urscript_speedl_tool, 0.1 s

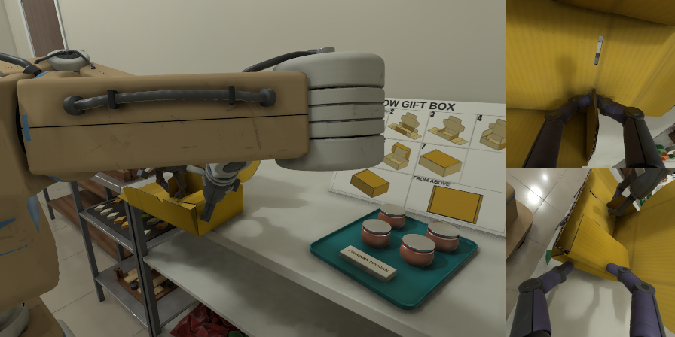R -103 301 637, -25 71 66, 28 -60 75, 50, tips 0 -34 145, 0 32 147. L -238 362 822, 11 96 26, -89 -2 46, 0, tips 0 8 143, 0 -5 144. Base. Camera 1178, -1 33 94, 100 3 0

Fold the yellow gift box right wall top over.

speedl(in_tool([-0.006, -0.007, 0.007, 0.03, -0.01, 0.10]), a=5) # right
rq_move(160) # right
set_thumb([0.000, -0.014, -0.005]) # right
set_index([0.000, -0.015, -0.010]) # right
speedl(in_tool([0.000, 0.000, 0.000, 0.00, 0.00, 0.00]), a=5) # left
rq_move(255) # left
set_thumb([0.000, 0.000, 0.000]) # left
set_index([0.000, 0.000, 0.000]) # left
set_base([0.000, 0.000, 0.00])
